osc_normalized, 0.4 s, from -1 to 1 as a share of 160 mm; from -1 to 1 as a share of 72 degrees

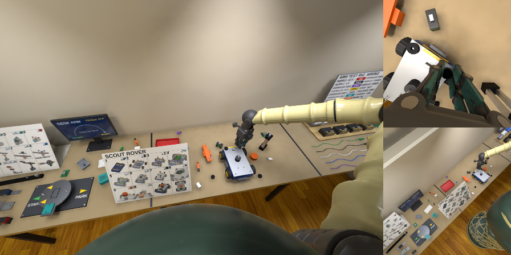R 642 -422 881, 0 0 -100, 32 -95 0, 21. Base. Camera 129 -15 1666, 66 -12 -74, -18 -98 0

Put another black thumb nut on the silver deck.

[-0.004, -0.005, -0.029, 0.000, 0.000, 0.000, 1.00, 0.000, 0.000, 0.000]
